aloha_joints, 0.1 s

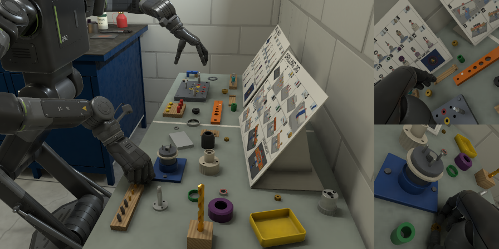R joints 43 69 -82 124 14 -69 95, 364 -305 796, 0 0 -100, 94 -34 0, 2, tips 18 34 106, 18 58 108, 6 44 67, -10 40 59, -21 40 54. L joints 73 70 -78 127 50 -70 62, 428 271 972, 0 0 -100, -100 0 0, 96, tips 15 12 123, 21 -106 124, 4 -106 125, -13 -107 122, -28 -104 102. Torso joints 326. Base. Camera 602 -972 1334, -13 88 -46, 99 15 -1
[1.277, 1.230, -1.356, 2.218, 0.881, -1.225, 1.078, 1.00, 0.015, 0.012, 0.123, 0.021, -0.106, 0.124, 0.004, -0.106, 0.125, -0.013, -0.107, 0.122, -0.028, -0.104, 0.102, 0.750, 1.197, -1.431, 2.164, 0.248, -1.197, 1.660, 0.03, 0.018, 0.034, 0.106, 0.018, 0.058, 0.108, 0.006, 0.044, 0.067, -0.010, 0.040, 0.059, -0.021, 0.040, 0.054, 0.326, 0.000, 0.000, 0.000]

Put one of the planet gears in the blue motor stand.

[1.277, 1.230, -1.356, 2.218, 0.881, -1.225, 1.078, 1.00, 0.015, 0.012, 0.123, 0.021, -0.106, 0.124, 0.004, -0.106, 0.125, -0.013, -0.107, 0.122, -0.028, -0.104, 0.102, 0.759, 1.204, -1.424, 2.179, 0.263, -1.210, 1.656, 0.00, 0.018, 0.038, 0.103, 0.019, 0.052, 0.105, 0.006, 0.044, 0.064, -0.010, 0.041, 0.057, -0.021, 0.040, 0.053, 0.326, 0.000, 0.000, 0.000]
